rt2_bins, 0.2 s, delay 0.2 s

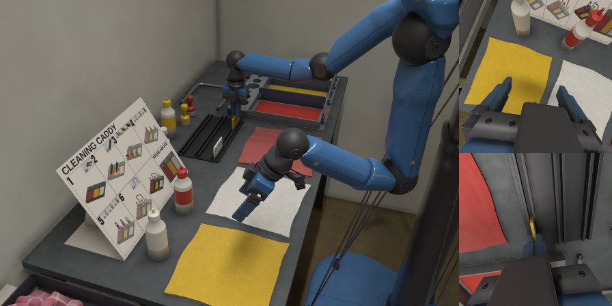R 637 -252 879, 0 0 -100, 100 0 0, 5. L 417 360 979, 50 7 -86, 14 -99 0, 94. Base. Camera 170 1178 1708, 27 -78 -56, -95 -33 0

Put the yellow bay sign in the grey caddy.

0 128 128 132 128 128 128 254 128 128 128 128 128 128 0 128 128 128
